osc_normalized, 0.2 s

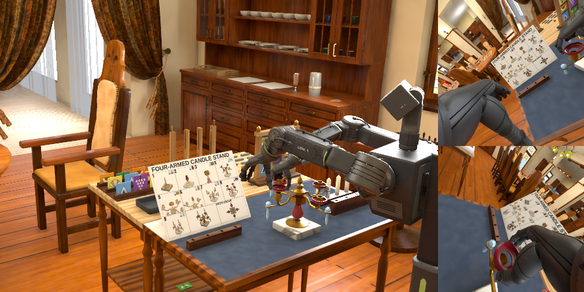R 453 192 214, 0 0 -100, 79 61 0, 51, tips 13 8 105, 20 72 106, 5 72 105, -9 34 48, -18 34 44. L 341 455 333, 0 0 -100, -100 0 0, 81, tips 13 10 103, 18 -89 104, 3 -90 105, -11 -90 102, -24 -88 86. Base. Camera -666 1678 918, 67 -69 -28, -71 -70 3

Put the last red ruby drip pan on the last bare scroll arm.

[0.012, -0.001, -0.052, 0.017, 0.009, 0.000, 0.10, 0.000, 0.000, 0.000, 0.000, 0.000, 0.000, 0.000, 0.000, 0.000, 0.000, 0.000, 0.000, 0.000, 0.000, 0.000, 0.000, 0.000, 0.000, 0.000, 0.000, 0.000, -1.00, 0.000, 0.000, 0.000, 0.000, 0.000, 0.000, 0.000, 0.000, 0.000, 0.000, 0.000, 0.000, 0.000, 0.000, 0.000, 0.000, 0.000, 0.000]
